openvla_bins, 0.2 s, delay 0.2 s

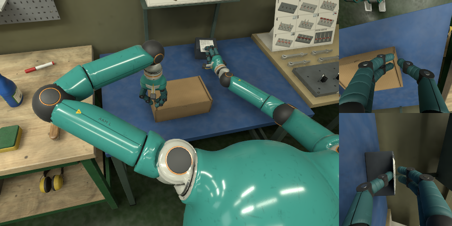R 207 -333 1148, -29 -75 59, 2 -62 -78, 9, tips 0 -13 145, 12 12 146, -12 13 146. L -59 -43 821, -4 58 81, -100 -3 -2, 6, tips 0 12 145, 12 -11 147, -12 -11 147. Base. Camera 1608, 3 -63 -78

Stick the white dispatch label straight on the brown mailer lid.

128 128 128 128 128 128 0 128 131 128 128 126 128 128 126 128 128 128 128 128 128 128 13 128 128 128 128 128 128 128 128 128 128 128 128
